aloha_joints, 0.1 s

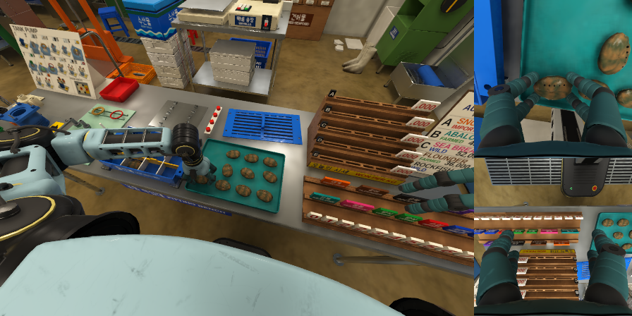R joints 109 90 -71 136 119 -115 -38, 284 -312 312, 0 0 -100, 0 100 0, 112, tips 19 -66 131, 19 66 131, -19 66 131, -19 -66 131. L joints 58 66 -81 132 -114 83 -11, 338 208 36, 0 0 -100, 22 -98 0, 38, tips 19 26 131, 19 -28 131, -19 -29 131, -19 28 131. Torso joints 686. Base. Camera 125 17 573, 52 14 -84, 25 -97 0
[1.005, 1.148, -1.415, 2.305, -1.990, 1.452, -0.184, 0.34, 0.019, 0.026, 0.131, 0.019, -0.028, 0.131, -0.019, -0.029, 0.131, -0.019, 0.028, 0.131, 1.901, 1.570, -1.244, 2.370, 2.072, -2.010, -0.658, 1.00, 0.019, -0.066, 0.131, 0.019, 0.066, 0.131, -0.019, 0.066, 0.131, -0.019, -0.066, 0.131, 0.686, 0.000, 0.000, 0.000]

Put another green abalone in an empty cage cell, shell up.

[1.073, 1.241, -1.338, 2.368, -1.856, 1.512, -0.249, 0.31, 0.019, 0.025, 0.131, 0.019, -0.026, 0.130, -0.019, -0.026, 0.130, -0.019, 0.026, 0.130, 1.901, 1.571, -1.244, 2.371, 2.073, -2.009, -0.657, 1.00, 0.019, -0.066, 0.131, 0.019, 0.066, 0.131, -0.019, 0.066, 0.131, -0.019, -0.066, 0.131, 0.686, 0.000, 0.000, 0.000]
